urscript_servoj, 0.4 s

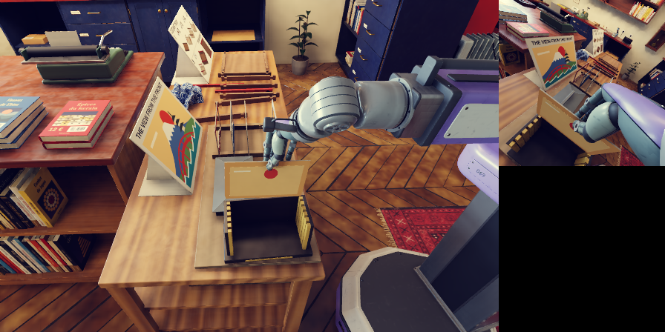R joints 8 97 21 -34 -81 92, 618 -174 260, 25 2 -97, -6 -100 -3, 0, tips 15 39 122, 21 54 121, 4 53 123, -12 51 119, -27 51 106. Torso joints 682. Base. Camera 781 266 680, -19 -71 -68, -96 27 -1
servoj([0.1319, 1.6850, 0.021, -0.6011, -1.4110, 1.6060])
rq_move(255)
set_thumb([0.015, 0.039, 0.122])
set_index([0.021, 0.054, 0.121])
set_middle([0.004, 0.053, 0.123])
set_ring([-0.012, 0.051, 0.119])
set_little([-0.027, 0.051, 0.106])
set_torso([0.682])
set_base([0.000, 0.000, 0.0000])

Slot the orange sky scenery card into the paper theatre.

servoj([0.1324, 1.6654, 0.018, -0.5919, -1.3935, 1.6260])
set_thumb([0.015, 0.043, 0.121])
set_index([0.021, 0.052, 0.120])
set_middle([0.004, 0.052, 0.122])
set_ring([-0.012, 0.050, 0.118])
set_little([-0.027, 0.051, 0.107])
